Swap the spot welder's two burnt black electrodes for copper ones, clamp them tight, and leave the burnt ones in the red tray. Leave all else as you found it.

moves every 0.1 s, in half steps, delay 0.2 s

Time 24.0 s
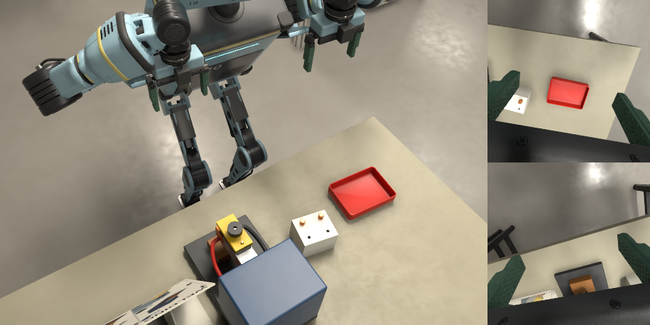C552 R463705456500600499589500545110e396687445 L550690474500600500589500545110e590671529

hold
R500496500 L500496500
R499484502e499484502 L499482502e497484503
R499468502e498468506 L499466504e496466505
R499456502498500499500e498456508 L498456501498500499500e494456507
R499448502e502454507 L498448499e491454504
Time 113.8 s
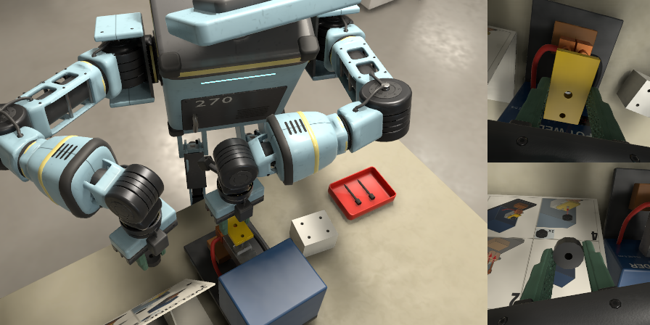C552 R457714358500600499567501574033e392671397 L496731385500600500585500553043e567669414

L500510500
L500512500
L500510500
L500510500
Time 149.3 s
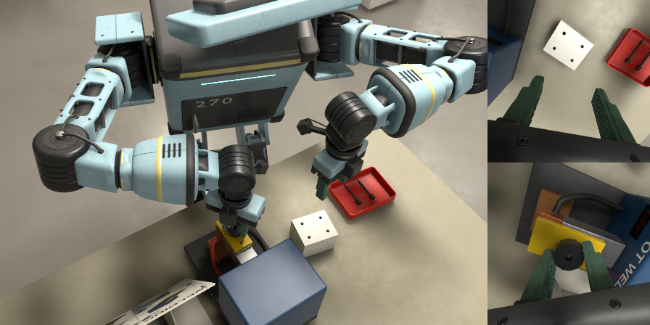C552 R496734385499600500587500451032e419674387 L547714400500600500574500568058e613663441

R500500500500598500500e501488503
R500500500500596500500
R500500500500596500500
R500500500500596500500
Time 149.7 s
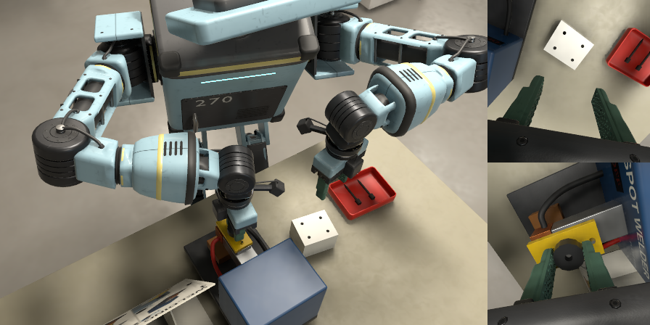C552 R496734385499600500523500403032e420670388 L547714400500600500574500568058e612662441

R500500500500596500500e501486503
R500500500500596500500e503482504
R500500500500596500500e503484504
R500500500500596500500e503484504
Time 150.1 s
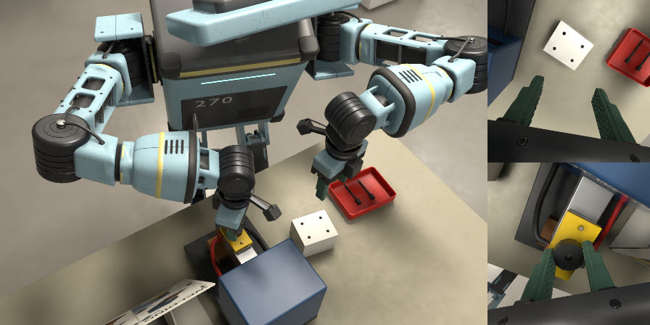C552 R496734385500600501460500408032e420668388 L547714400500600500574500568058e612662441

R500500500500582500500
R500500500500556500500
R500500500500542500500
R500500500500540500500
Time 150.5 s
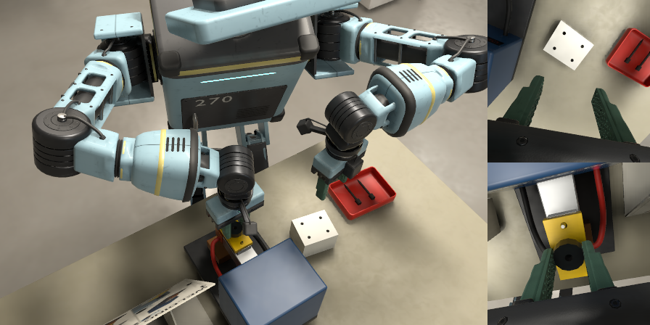C552 R496734385500600501413500450032e420665389 L547714400500600500574500568058e612662441

R500500500500540500500
R500500500500540500500
R500500500500530500500
hold
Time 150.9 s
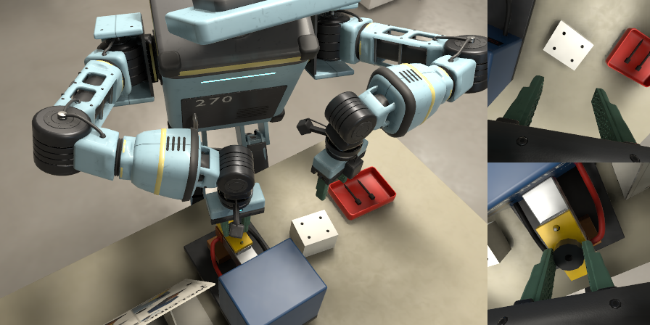C552 R496734385500600500402500479032e420664389 L547714400500600500574500568058e612662441

hold
R500500500500504500514
hold
hold
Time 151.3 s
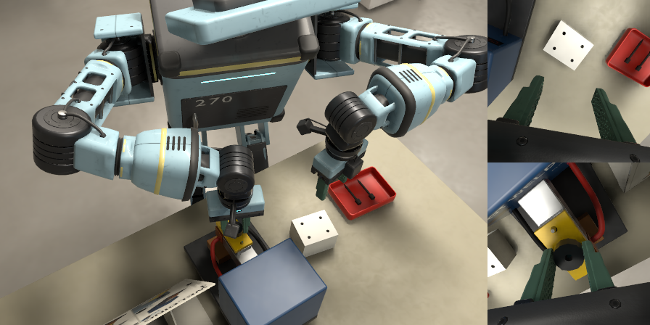C552 R496734385500600500401500484032e421664389 L547714400500600500574500568058e612662441

hold
hold
R500484500
R500460500500500500503
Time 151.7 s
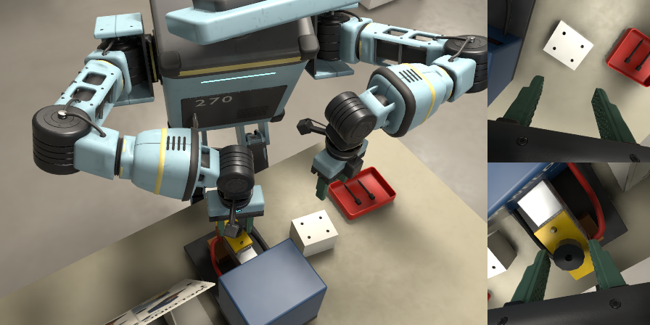C552 R496734385500600500401500485046e421664389 L547714400500600500574500568058e612662441

R498436508
R496422522500496500508e492456518
R492420545500488500500e488452521
R487430565502482501508e485460522
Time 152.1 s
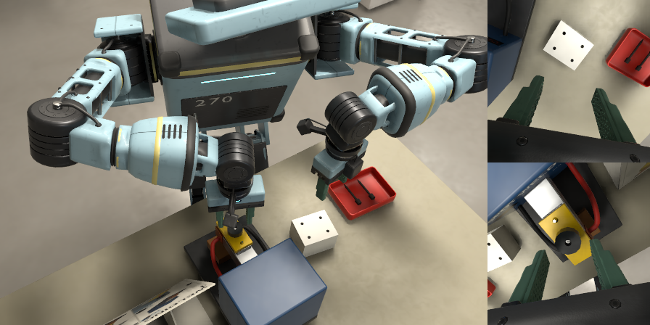C552 R496724386501600500401501485056e420660391 L547714400500600500574500568058e612662441

R486436573500482500500
R484446576500482500505
R487446569500482500500
R489460557502486501500
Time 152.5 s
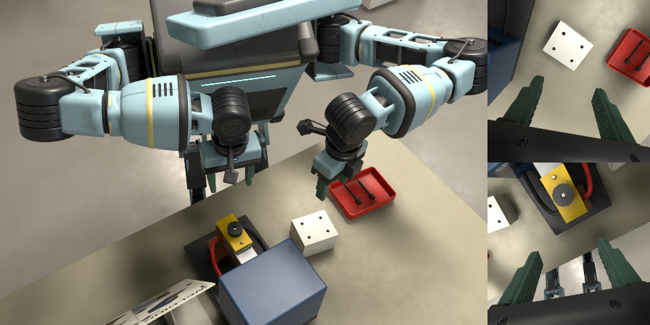C552 R494709400501600500404501473070e417651395 L547714400500600500574500568058e613663441

R495476535502490501500
R498492514
R499500502
hold
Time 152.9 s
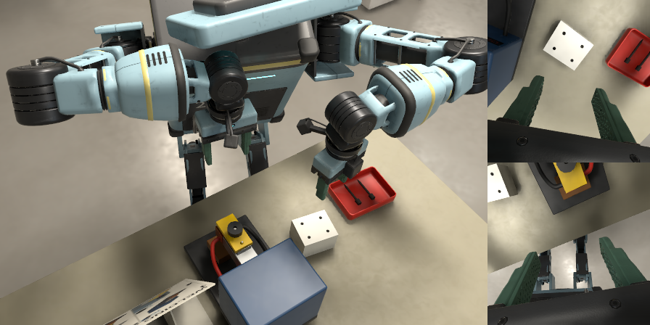C552 R492701411500600500407500464070e415645399 L547714400500600500574500568058e613663441

hold
R500500500
hold
hold
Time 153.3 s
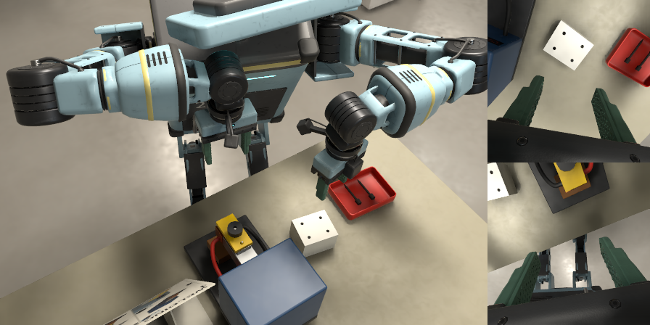C552 R492701411500600501407500464070e415645399 L547714400500600500574500568058e613663441

hold
hold
hold
hold
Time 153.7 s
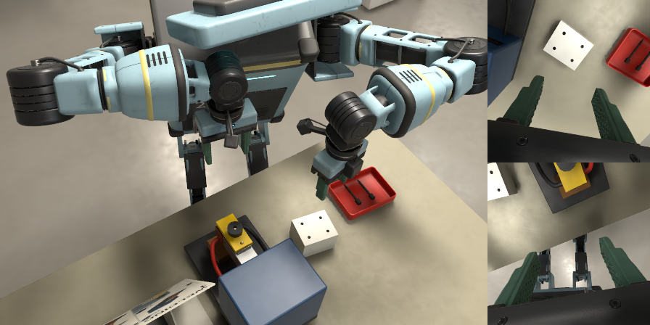C552 R492701411500600501407500464070e415645399 L547714400500600500574500568058e613663441

hold
hold
hold
hold
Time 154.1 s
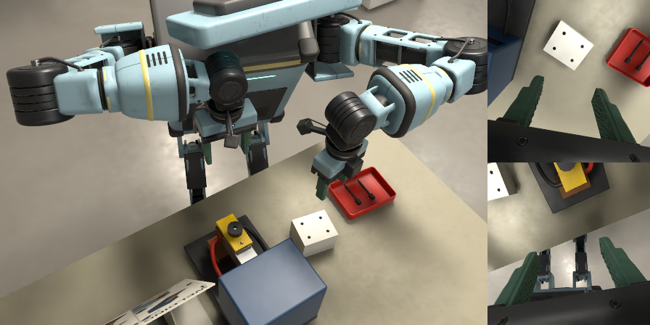C552 R492701411500600501407500464070e415645399 L547714400500600500574500568058e613663441

done
